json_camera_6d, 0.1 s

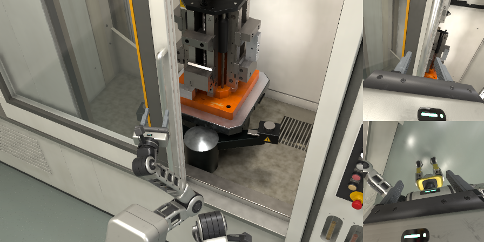R 80 388 1103, 5 70 71, 28 67 -69, 110. L -84 -27 1413, 16 -81 57, 98 8 -16, 59. Camera 2421, -5 -70 -71
{"right": {"position": [0.080, 0.388, 1.103], "rotation": [0.958, -0.237, 0.162, 0.282, 0.671, -0.686], "gripper": 0.110}, "left": {"position": [-0.084, -0.027, 1.413], "rotation": [-0.079, -0.584, -0.808, 0.984, 0.081, -0.156], "gripper": 0.059}}

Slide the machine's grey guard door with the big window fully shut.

{"right": {"position": [0.080, 0.388, 1.103], "rotation": [0.958, -0.237, 0.162, 0.282, 0.671, -0.686], "gripper": 0.110}, "left": {"position": [-0.082, -0.035, 1.418], "rotation": [-0.082, -0.583, -0.809, 0.984, 0.079, -0.157], "gripper": 0.059}}
